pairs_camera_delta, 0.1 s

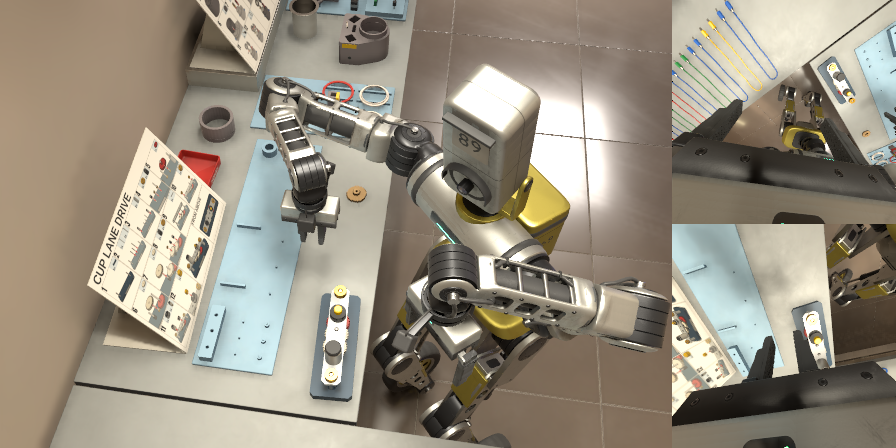R -49 26 1537, 1 58 81, 98 14 -12, 27. L 151 185 1109, 1 59 81, -52 -69 50, 110. Base. Camera 1482, -1 -59 -81

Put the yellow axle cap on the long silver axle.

done
